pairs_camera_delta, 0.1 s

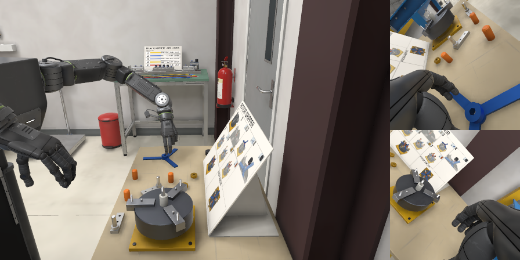R -272 91 495, 1 93 38, 98 -8 16, 55, tips 12 5 105, 18 73 105, 3 73 105, -10 73 102, -23 75 91. L -121 77 1133, 1 93 37, -26 -35 90, 59, tips 13 -3 105, 20 -75 106, 5 -75 105, -8 -34 55, -18 -33 50. Base. Camera 542, -1 -93 -38

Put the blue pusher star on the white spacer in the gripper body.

R: position x=+0 y=+0 z=+0 grip=-1 thumb thumb_x=+1 thumb_y=+0 thumb_z=+0 index index_x=+0 index_y=+0 index_z=+0 middle middle_x=+0 middle_y=+0 middle_z=+0 ring ring_x=+0 ring_y=+0 ring_z=+0 little little_x=+0 little_y=+1 little_z=+0 | L: position x=+0 y=+0 z=+2 rotation rx=+0.3 ry=+0.0 rz=+0.1 thumb thumb_x=+0 thumb_y=+0 thumb_z=+0 index index_x=+0 index_y=+0 index_z=+0 middle middle_x=+0 middle_y=+0 middle_z=+0 ring ring_x=+0 ring_y=+0 ring_z=+0 little little_x=+0 little_y=+0 little_z=-1 | base forward=+0 left=+0 turn_left=+0.0
